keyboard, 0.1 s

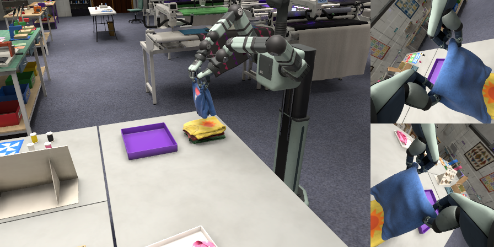R 43 566 1717, 0 100 0, -70 0 -71, 0, tips 14 31 103, 16 48 104, 6 38 53, -9 36 47. L 81 566 1593, 0 100 0, 99 0 -12, 0, tips 10 -31 103, 13 -49 105, 6 -37 53, -8 -36 47. Base. Camera 893, -1 44 90, 100 3 0

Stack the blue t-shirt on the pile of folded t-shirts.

B 1 -9 0.4
